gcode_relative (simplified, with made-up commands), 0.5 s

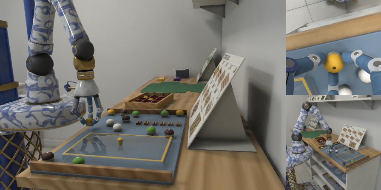R 355 -186 50, 1 0 -100, 71 71 0, 28, tips 0 -21 146, 20 11 147, -19 11 147. Base. Camera 729 -1019 307, -20 96 -19, 98 19 -4

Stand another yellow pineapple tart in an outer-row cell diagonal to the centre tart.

G91 G1 X13.5 Y62.2 Z39.6 A0.0 B0.0 C0.0 S13.2
